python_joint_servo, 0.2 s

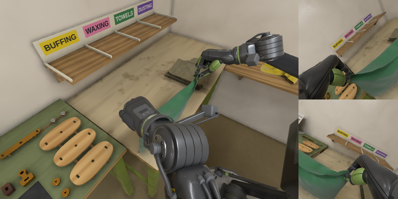R joints 85 27 -60 125 43 -102 83, 469 -28 311, 33 22 -92, 94 -2 34, 0, tips 15 39 125, 17 51 125, 6 45 63, -10 43 56, -22 42 51. L joints 105 75 -83 115 81 -55 28, 505 271 311, 30 -15 -94, -89 30 -33, 0, tips 14 -37 125, 17 -49 125, 6 -45 63, -10 -43 56, -22 -42 51. Torso joints 381. Base. Camera 333 451 664, 42 -54 -73, -79 -62 0
right.servo_j([1.490, 0.474, -1.054, 2.184, 0.750, -1.776, 1.442])
right.gripper.move(0.000)
right.move_thumb(0.015, 0.039, 0.125)
right.move_index(0.017, 0.051, 0.125)
right.move_middle(0.006, 0.045, 0.063)
right.move_ring(-0.010, 0.043, 0.056)
right.move_little(-0.022, 0.042, 0.051)
left.servo_j([1.830, 1.303, -1.448, 2.009, 1.421, -0.958, 0.492])
left.gripper.move(0.000)
left.move_thumb(0.014, -0.037, 0.125)
left.move_index(0.017, -0.049, 0.125)
left.move_middle(0.006, -0.045, 0.063)
left.move_ring(-0.010, -0.043, 0.056)
left.move_little(-0.022, -0.042, 0.051)
torso.move(0.381)
base.move(0.000, 0.000, 0.000)

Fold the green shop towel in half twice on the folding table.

right.servo_j([1.630, 0.375, -1.101, 2.135, 0.856, -1.853, 1.589])
right.move_thumb(0.017, 0.055, 0.120)
right.move_index(0.019, 0.038, 0.121)
right.move_ring(-0.011, 0.043, 0.056)
right.move_little(-0.021, 0.042, 0.051)
left.servo_j([1.899, 1.309, -1.444, 1.904, 1.595, -1.027, 0.306])
left.move_thumb(0.016, -0.055, 0.120)
left.move_index(0.019, -0.037, 0.119)
left.move_middle(0.006, -0.045, 0.064)
left.move_ring(-0.011, -0.043, 0.056)
left.move_little(-0.021, -0.042, 0.051)
torso.move(0.379)
